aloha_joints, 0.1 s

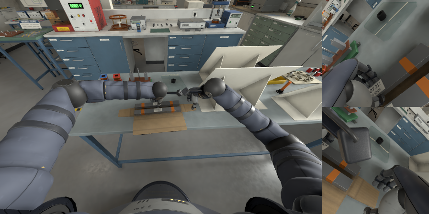R joints 48 40 -46 114 38 -88 45, 552 -173 68, 0 0 -100, 99 11 0, 48, tips 15 15 124, 21 78 126, 4 79 125, -13 79 122, -27 81 109. L joints 86 15 -101 89 -132 77 -96, 596 18 19, -1 10 -99, -100 -5 0, 25, tips 16 -26 124, 20 -66 125, 4 -66 126, -13 -65 122, -28 -63 110. Torso joints 670. Base. Head 0 49. Camera 128 0 519, 66 0 -75, 0 -100 0
[1.496, 0.270, -1.763, 1.556, -2.308, 1.352, -1.677, 0.26, 0.016, -0.026, 0.124, 0.020, -0.066, 0.125, 0.004, -0.066, 0.126, -0.013, -0.065, 0.122, -0.028, -0.063, 0.110, 0.840, 0.703, -0.796, 1.988, 0.666, -1.535, 0.779, 0.50, 0.015, 0.015, 0.124, 0.021, 0.078, 0.126, 0.004, 0.079, 0.125, -0.013, 0.079, 0.122, -0.027, 0.081, 0.109, 0.670, 0.000, 0.000, 0.000, 0.000, 0.850]

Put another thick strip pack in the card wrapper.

[1.495, 0.270, -1.765, 1.555, -2.306, 1.352, -1.680, 0.29, 0.016, -0.024, 0.124, 0.020, -0.068, 0.125, 0.004, -0.068, 0.126, -0.013, -0.067, 0.122, -0.028, -0.066, 0.110, 0.841, 0.703, -0.796, 1.988, 0.666, -1.536, 0.779, 0.50, 0.015, 0.015, 0.124, 0.021, 0.077, 0.126, 0.004, 0.078, 0.125, -0.013, 0.079, 0.122, -0.027, 0.081, 0.109, 0.670, 0.000, 0.000, 0.000, 0.000, 0.850]
